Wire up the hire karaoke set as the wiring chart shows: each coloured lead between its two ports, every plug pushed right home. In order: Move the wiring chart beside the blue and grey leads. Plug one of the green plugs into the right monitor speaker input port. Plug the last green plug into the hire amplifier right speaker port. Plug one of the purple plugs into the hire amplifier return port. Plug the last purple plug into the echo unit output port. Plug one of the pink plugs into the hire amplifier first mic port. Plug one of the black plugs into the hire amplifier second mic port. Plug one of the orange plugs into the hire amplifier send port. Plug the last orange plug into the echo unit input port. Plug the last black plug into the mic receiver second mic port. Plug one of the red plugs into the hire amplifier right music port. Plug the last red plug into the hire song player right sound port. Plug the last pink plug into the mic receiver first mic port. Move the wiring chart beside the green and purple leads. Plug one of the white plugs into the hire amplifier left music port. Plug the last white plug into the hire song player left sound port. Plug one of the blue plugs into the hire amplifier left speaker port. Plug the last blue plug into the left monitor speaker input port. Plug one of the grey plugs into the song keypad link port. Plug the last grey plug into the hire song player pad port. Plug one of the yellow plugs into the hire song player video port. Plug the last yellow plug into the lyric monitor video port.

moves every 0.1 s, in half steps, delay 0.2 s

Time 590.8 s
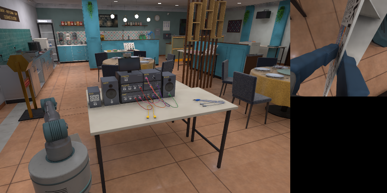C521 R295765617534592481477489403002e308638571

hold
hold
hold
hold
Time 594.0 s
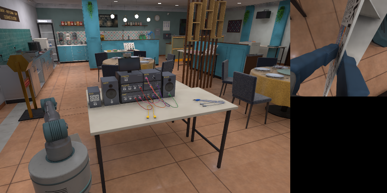C521 R295765617534592481477489403002e308638571

hold
hold
hold
hold
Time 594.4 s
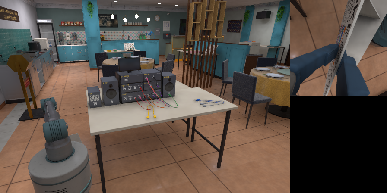C521 R295765617534592481477489403002e308638571

hold
hold
hold
hold
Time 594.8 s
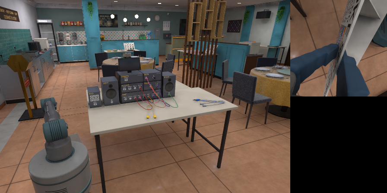C521 R295765617534592481477489403002e308638571

R497494496498498498500
R493494493497496496500
R488492487495494495500
R486492485495494493500
R483490486495492492500
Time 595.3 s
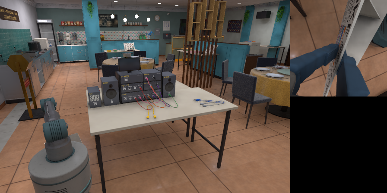C521 R294764617535592481478489403002e307639571

R479492486495492490500
R477492483493490490500
R475492481494490488500
R472490480494488488500
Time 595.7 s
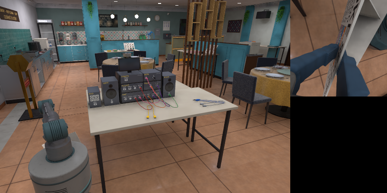C521 R290763614541589481483487402002e303642568

R470488479494488490500
R475476481496490492500
R482460480499490494500
R486446484498492496500
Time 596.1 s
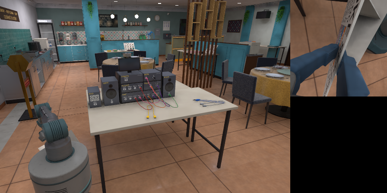C521 R284762611549585481490484402002e298648564

R486442484498492498500
R486436484498492498500
R485432481498490498500
R487432481498492498500
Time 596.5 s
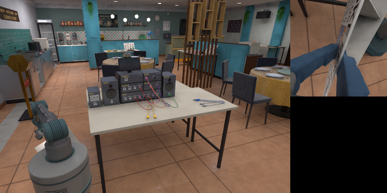C521 R280753607552584485496484401002e294639561

R487436483499492496500
R487440483499492496500
R486442482498492498500
R488442483499492498500
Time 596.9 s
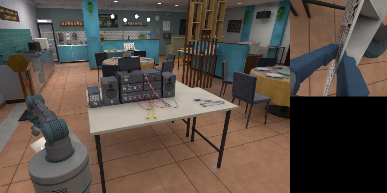C521 R277741604554584489503485401002e292626557

R490440485499492498500
R494434486
R498426487499498498500
R499428489
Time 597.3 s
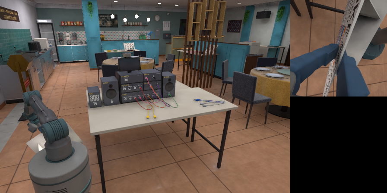C521 R274729601555583492509485402002e291616553

R499436491
R500438492
R502434492501498498500
R502434494
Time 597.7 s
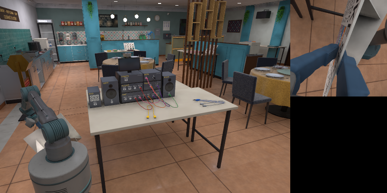C521 R273716599555583492510484402002e293606550

R502436492
R500432492
R501428492499498497500
R500430494
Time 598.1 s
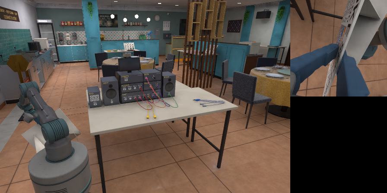C521 R273703598555583493511485402002e295597546

R500436494
R500438494
R503436492
R504436493499498497500
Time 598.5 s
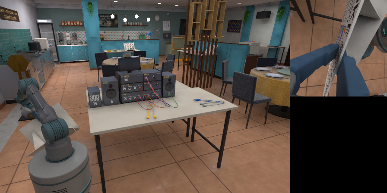C521 R273689596555583494512485402002e298590543

R504436493
R503432492
R501428492501498498500
R501430492
